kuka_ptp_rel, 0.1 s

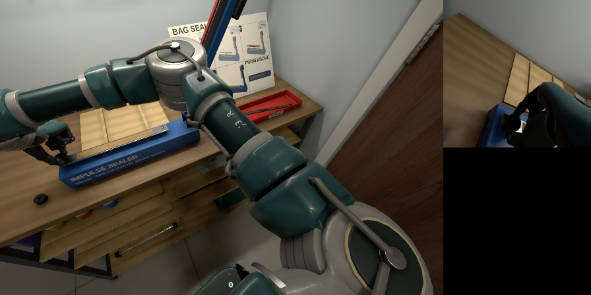R joints 100 6 -96 83 -117 91 -82, 596 104 99, 0 1 -100, 93 -36 0, 10, tips 15 30 124, 15 66 125, 7 44 66, -10 40 58, -21 39 52. Torso joints 515. Base. Camera 114 -49 472, 51 -40 -76, -62 -79 0

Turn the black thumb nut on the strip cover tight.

PTP_REL {A1 -0.67, A2 -3.82, A3 0.36, A4 -6.86, A5 2.41, A6 5.56, A7 7.37}
GRIP(0.0)
